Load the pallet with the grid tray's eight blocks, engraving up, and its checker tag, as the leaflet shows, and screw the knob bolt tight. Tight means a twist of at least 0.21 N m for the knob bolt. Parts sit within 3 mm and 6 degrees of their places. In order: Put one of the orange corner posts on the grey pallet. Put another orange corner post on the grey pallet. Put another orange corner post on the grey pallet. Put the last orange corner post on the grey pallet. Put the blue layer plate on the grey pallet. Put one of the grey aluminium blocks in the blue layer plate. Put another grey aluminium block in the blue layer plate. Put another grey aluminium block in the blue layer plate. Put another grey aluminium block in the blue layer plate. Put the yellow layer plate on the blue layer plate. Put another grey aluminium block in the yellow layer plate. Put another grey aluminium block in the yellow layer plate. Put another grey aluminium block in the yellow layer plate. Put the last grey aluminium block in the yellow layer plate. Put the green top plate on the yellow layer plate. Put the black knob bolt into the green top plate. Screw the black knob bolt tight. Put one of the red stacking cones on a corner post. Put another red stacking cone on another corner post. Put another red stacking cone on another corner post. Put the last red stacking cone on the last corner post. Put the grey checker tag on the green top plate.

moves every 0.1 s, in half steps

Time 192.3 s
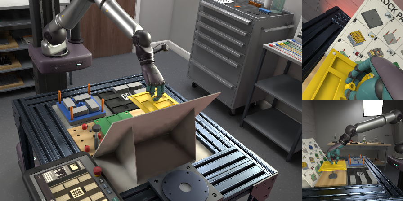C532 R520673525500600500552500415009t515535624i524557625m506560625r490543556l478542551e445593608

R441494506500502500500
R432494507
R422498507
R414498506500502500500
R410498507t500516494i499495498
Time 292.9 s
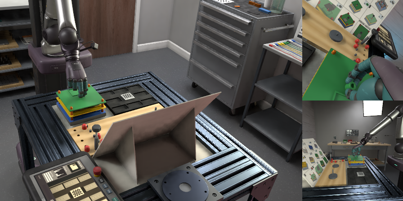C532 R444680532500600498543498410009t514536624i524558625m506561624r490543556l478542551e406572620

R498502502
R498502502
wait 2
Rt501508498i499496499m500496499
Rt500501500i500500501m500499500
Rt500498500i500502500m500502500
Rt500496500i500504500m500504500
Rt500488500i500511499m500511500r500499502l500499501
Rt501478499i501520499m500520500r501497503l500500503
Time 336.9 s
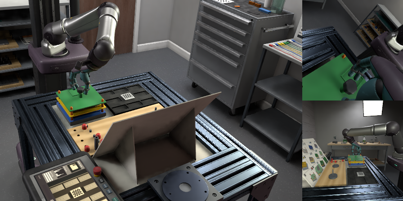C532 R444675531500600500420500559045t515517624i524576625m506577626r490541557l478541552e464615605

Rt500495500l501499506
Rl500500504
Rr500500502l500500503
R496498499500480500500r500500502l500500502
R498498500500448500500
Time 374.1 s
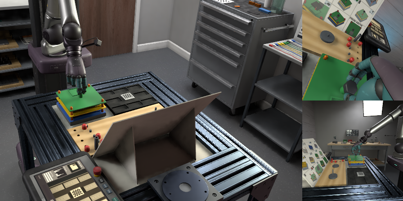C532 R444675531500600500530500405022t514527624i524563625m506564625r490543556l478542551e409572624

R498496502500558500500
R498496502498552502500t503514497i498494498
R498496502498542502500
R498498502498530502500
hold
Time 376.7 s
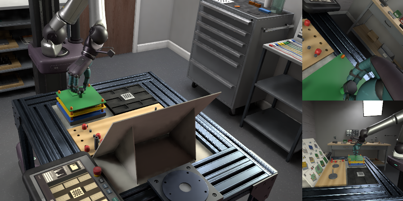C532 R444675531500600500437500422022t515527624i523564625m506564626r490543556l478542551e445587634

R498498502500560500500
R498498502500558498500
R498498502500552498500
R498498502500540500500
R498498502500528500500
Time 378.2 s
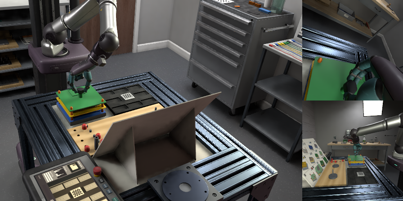C532 R444675531500600499400500492022t515528624i523564625m506565626r490543556l478542551e460602622

R498498502502540500500
R496496501500528500500
R496496501500516500500
hold
hold
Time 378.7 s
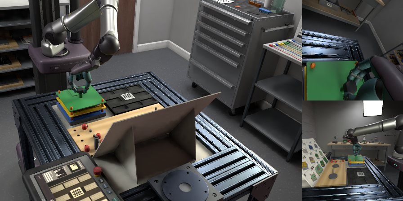C532 R444675531499600500401500512022t515528624i523564625m506564626r490543556l478542551e461606617

hold
hold
R498498502500520500500t500513497
R498498502500538498500
R498498502500554498500
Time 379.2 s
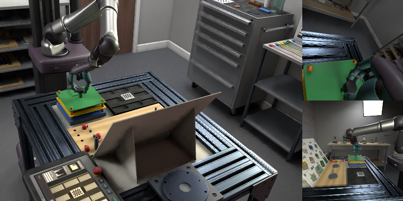C532 R444675531500600500403500524022t515527624i523564625m506564626r490543556l478542551e461607615

R498498502500558498500
R498498502500556500500
R498498502500550500500
R498498502500540500500
R498498502500528498500
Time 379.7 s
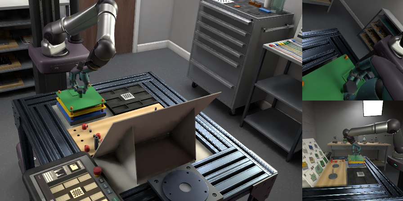C532 R444675531499600500417500556022t515527624i523564625m506564626r490543556l478542551e461611606

hold
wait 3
Rt500510498i500495499m500494498
R498498502500500500500t500503499i500498499m500498499
Rt500499500i500501500m500501500
Rt500497500i499503500m500503500
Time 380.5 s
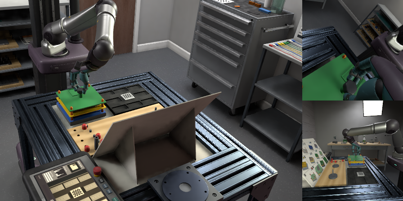C532 R444675531500600500420500559025t515526624i524565625m506566626r490543556l478542551e461612604

R498498502t500495500i499505500m500505500
Rt500486500i500515500m500515499r500498504l501498502
Rt500489500m500513500l501497503
Rt500493500i501509500m500509500r500498507l500499504
Rr500500504l500499503
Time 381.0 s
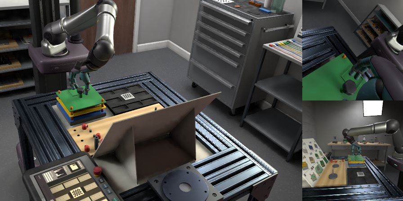C532 R444675531500600500419500559051t515514624i524580625m506580626r490541561l478540554e461611605

Rr500500503l500500502
R498498502500496500500r500500502l500500502
R498498502500468500500r500500502l501500502
R498498502500436500500r500500502
R500500502500410500500r500500502l500500502
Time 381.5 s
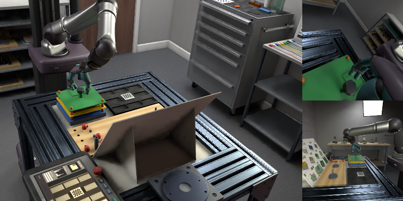C532 R444675531500600500409500542051t515514624i524580625m506580626r490541564l479539557e461610608

R500498500500398500500l500500502
R500498500500392502500r500499501
R500498500500392502500r500499501
R500498500500392502500
R498498500500392500500
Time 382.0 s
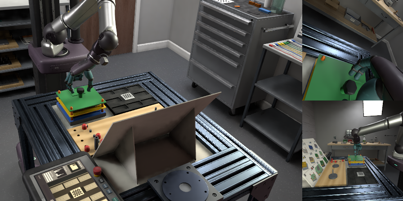C532 R444675531500600500404500471051t515514624i524580625m506580626r490540566l479539559e457599624

R498498500500392500500
R498498502498390500500
R500500502498390500500
R500500502498392500500
R500500502498392500500
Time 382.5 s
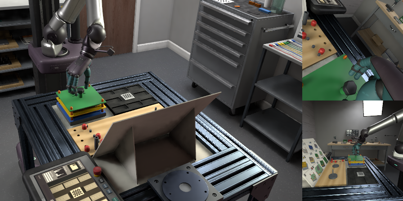C532 R444675531500600501444501417051t515514624i524580625m506580626r490540566l479539559e440584633

R500500502498394500500
R498498502498400500500
R500498502498406498500
R500496502498416498500e392470462
R498494502498424498500
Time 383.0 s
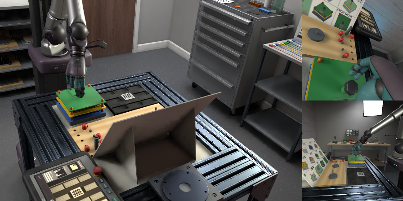C532 R444676532500600501514501401051t515514624i524580625m506580626r490540566l479539559e416573627

R498494502498432500500e432488470
R496494499498434500500
R498496500498432500500
R498496500498430498500
R498496500498426498500
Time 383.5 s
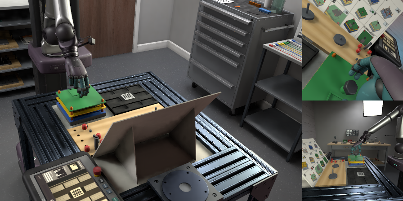C532 R444675532499600501553501415051t515514624i524580625m506580626r490540566l479539559e404572620

R498496500498424498500e482506459
R500496500498424498500
R500496500498438498500
R500498500500454498500
R498498502500474498500
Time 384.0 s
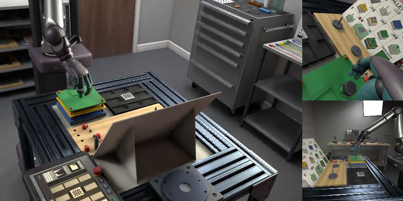C532 R444675531500600500587500450051t515514624i524580625m506580626r490540566l479539559e401573613

hold
hold
hold
hold
Rt500505500i500495500m501495500
hold
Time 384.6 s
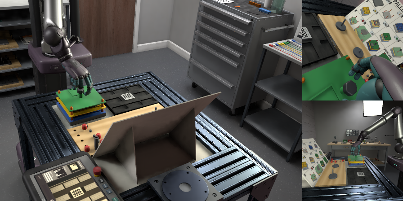C532 R444675532500600500588500453047t515516624i524577625m506578626r490540566l479539559e401573612

Rt500505500i500495500m500495500
Rt500504500i500495500m500494500
Rt500504500i500495500m500494500
Rt500504500i500496500m500494500
Rt500504500i500495500m500494500
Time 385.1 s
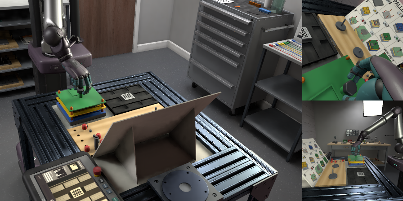C532 R444675532500600500588500453033t515522624i524570625m506569626r490540566l479539559e401573612

Rt500504500i500496500m500494500
Rt500505500i500496500m500494500
Rt500505500i500495500m500494500
Rt500500499m500499499
Ri500495500
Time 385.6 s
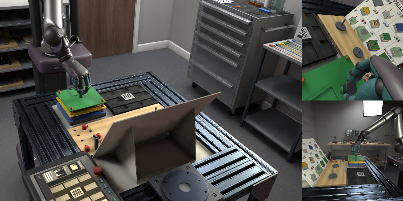C532 R444675531500600500588500453025t515524625i524564625m507565626r490540566l479539559e401573612

Ri500495500
Rt501509498i499498499m500494498r500500499
Rt502518496i498495498m499490497r500500497l500500498
Rt502521495i498493497m499489496l501500497
Rr500500497
Ri499492497r500500497l501501497
Rt501518495
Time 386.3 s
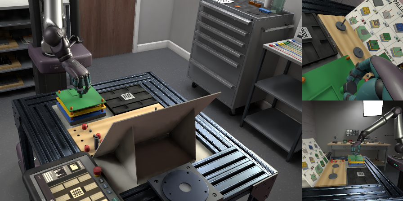C532 R444675532500600500588500453022t515527624i524563625m506564625r490540562l479540556e401573612

Rr500500497l500500498
Rr500501497l500500498
R498500502500502500500
R498500502500512500500r500501497l500501498
R498500502500524500500
R498500502500534500500
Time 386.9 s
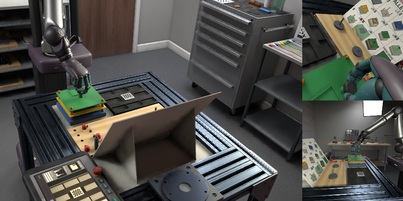C532 R444675532500600500585500448022t515527624i524563625m506564625r490541558l479541552e401573613

R498502502498538500500r500501499l500501499
R498502502498536500500
R498502502500532500500t502519495i499491497m500489496r500501499l500501499
R498504502500524500500t502521494i498490497m500488496r500501499
R498504502500516500500t503524493i498489497m500486495
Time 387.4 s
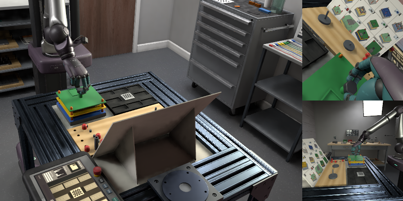C532 R444675532500600500571500430021t514527624i524562625m506564625r490542556l478542551e401572617

Rt503525492i498489496
R498504502500504500500
hold
hold
R498504502500502500500
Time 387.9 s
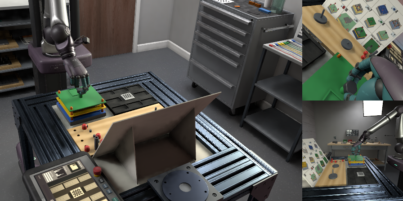C532 R444675532500600499568500427021t514527624i524562625m507564626r490543556l478542551e402572618

R498504502500512500500
R498504502502524500500
R498504502502532500500
R496504501500536500500
R496504501500536500500
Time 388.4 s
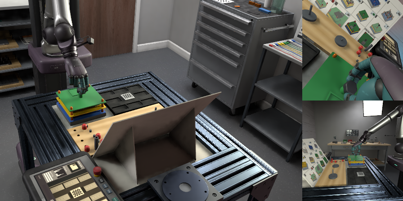C532 R444675531500600500554500416021t514527624i524562625m507564626r490543556l478542551e403572620

R496504499500532500500
R498504500500526500500
R498504500500518500500
hold
hold
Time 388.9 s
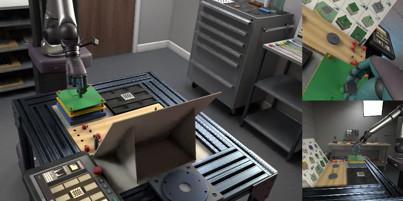C532 R444675531500600500541499409021t514527624i524562625m507564626r490543556l478542551e406572623

hold
Rt505525492m499486494
hold
hold
R498504502502512500500
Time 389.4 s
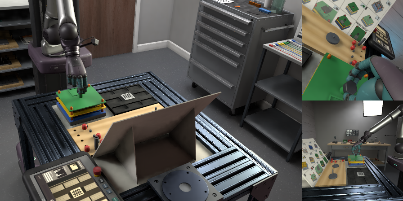C532 R444675531500600500541500409021t515527624i524562625m507563626r490543556l478542551e406572623

R498504502502526500500
R498506502500534500500
R498506502500538500500
R498506502500536500500
R498504502500532500500
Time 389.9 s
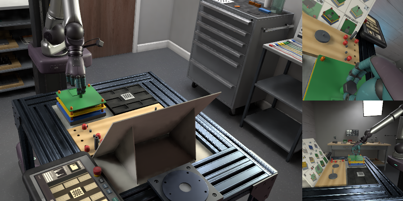C532 R444675531501600500519500402021t515527624i524562625m507563625r490543556l478542551e413573626

R498504502500526502500
R498504502500518502500
hold
hold
R498504502500502500500
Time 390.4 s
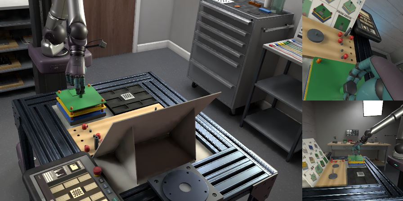C532 R444675531500600500510500400021t515527624i524562625m507563625r490543556l478542551e418574629

hold
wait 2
R498504502502512500500
R498504502502524500500
R498504502500534500500
R498504502500538500500
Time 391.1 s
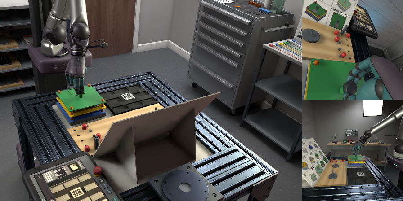C532 R444675531500600500499500400021t515527624i524562625m507563625r490543556l478542551e423575631

R498504502500536500500
R498504502500534500500
R498504502500526502500
R498504502500518502500
hold
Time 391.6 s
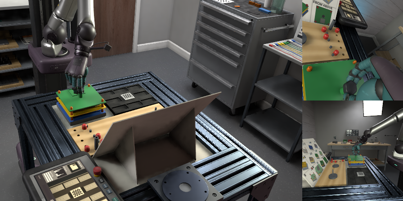C532 R444675531500600499478499402021t515527624i524562625m507563625r490543556l478542551e433579634

hold
hold
hold
R498504502502514500500
R498504502502526500500
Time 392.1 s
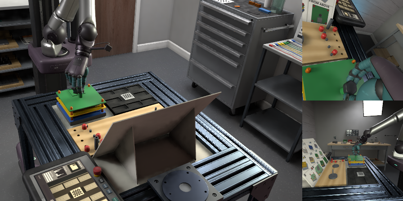C532 R444675531500600500473500404021t515527624i524562625m507563625r490543556l478542551e434580635

R498504502500534500500
R497504504500538500500
R497504504500536500500
R497504504500532500500
R497504504502526500500
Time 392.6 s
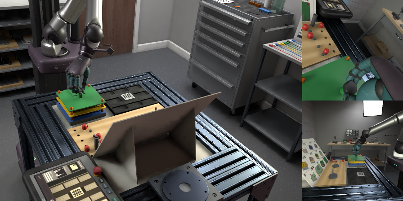C532 R444675531500600499452499412021t515527624i524562625m507564625r490543556l478542551e443586637

R498504502502518500500
hold
hold
hold
R497504504500502500500
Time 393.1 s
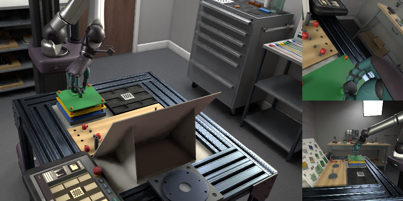C532 R444675531500600500447500416021t515527624i524562625m507564625r490543556l478542551e446588637

hold
hold
R497504504502512500500
R498504502502524500500
R500504502502534500500e545538498
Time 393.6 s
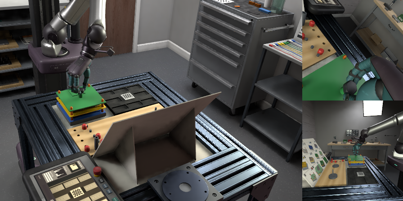C532 R444675531500600500442500419021t515527624i524562625m507564625r490543556l478542551e448589637

R500502502500538500500
R500502502500536500500
R500504502500532500500
R500504502502526500500
R498504502502518500500
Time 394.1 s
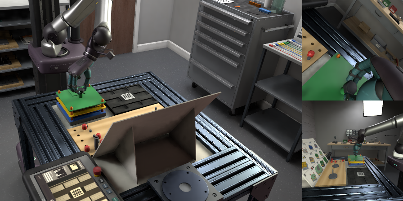C532 R444675531500600499424499435021t514527624i524562625m507564626r490543556l478542551e455596636

hold
hold
hold
R499504504500502500500
hold
hold
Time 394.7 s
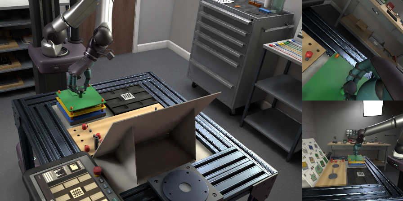C532 R444675531500600499422499437021t514527624i524562625m507564626r490543556l478542551e456597635

R497504504502512500500
R497504504502524500500
R498504502502534500500
R496504501500538498500
R496504501500538498500
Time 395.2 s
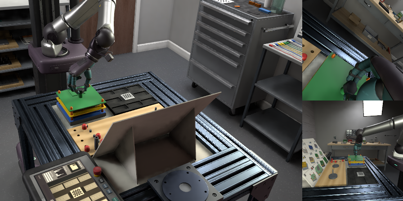C532 R444675531500600499413499450021t514527624i524562624m507564626r490543556l478542551e459600633

R496504501500534498500
R498504502502526500500
R498504502502518500500
R498504502502512500500
hold
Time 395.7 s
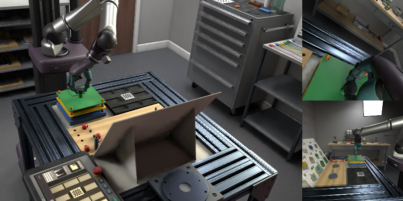C532 R444675531500600499406500465021t514527624i524562624m507564626r490543556l478542551e462604630

Rt507525492
hold
hold
R498504502500512500500
R498504502500524500500
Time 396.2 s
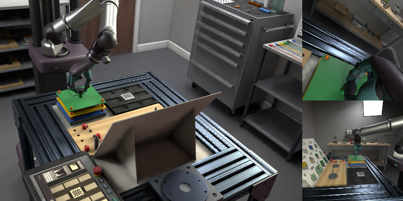C532 R444675531500600499405500468021t514527624i524562624m507564626r490543556l478542551e462604629

R498504502500534500500
R498504502502538500500
R498504500502538498500
R498504500502534498500
R498504502500526500500
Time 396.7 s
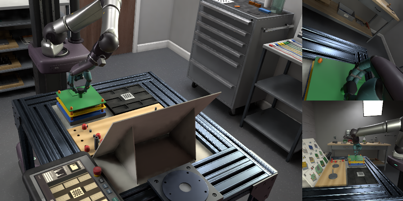C532 R444675531500600500400500490021t513527624i524562624m507564626r490543556l478542551e464608624

R498504502500518500500t508526491i498490497m498485494
hold
hold
R498504502502504498500
hold
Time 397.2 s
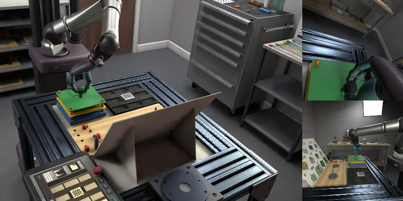C532 R444675531500600499400500498020t513528624i524562625m505564626r490543556l478542551e465610622

hold
Rt509525491
R498504502500502500500
R498504502500512500500
R498506502500522500500
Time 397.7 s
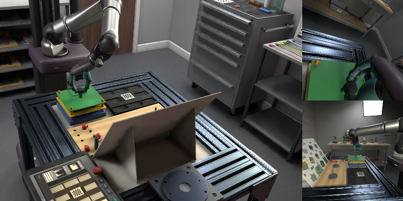C532 R444675531500600499400500500020t514528624i524562625m505564626r490543556l478542551e465610621

R498506502502532500500
R497506504502536498500
R497506504502534498500
R497506504502530498500
R497506504502524500500
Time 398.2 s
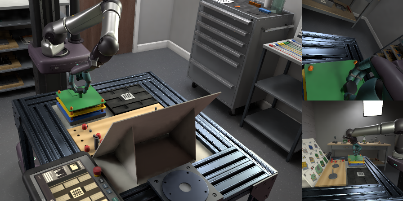C532 R444675531500600499402500521020t514527624i524562625m505564626r490543556l478542551e466613616

R497506504502518500500
hold
hold
hold
hold
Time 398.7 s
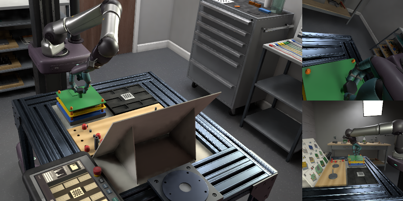C532 R444675531499600500404499528020t514527624i524562625m505563626r490543556l478542551e466614614

R497506504500514498500
R497506504500524498500
R497506504500532498500
R498506502502536500500t509525491i497489496m500486494
R498504502502534500500
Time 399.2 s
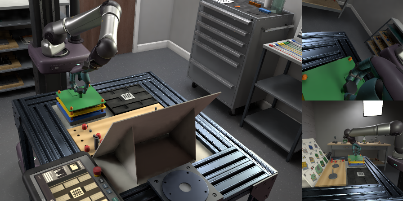C532 R443675531499600499410500543020t514527624i524562625m506564626r490543556l478542551e465615611

R500504502502532498500
R500506502502524498500
R500506502502518498500
hold
hold
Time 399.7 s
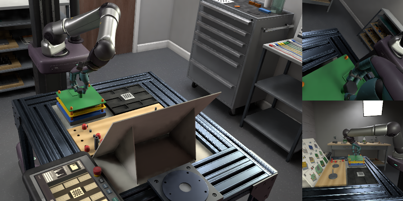C532 R443675531499600500416500554021t513527624i524562625m506564626r490543556l478542551e465616606

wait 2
Rt506513497i499494498m500493497
Rt500499500i500499500m500499500
Rt500498500i500502500m500502500
Rt500496500i500504500m500504500
Rt501491500i500511500m500511499r500499502l500499501
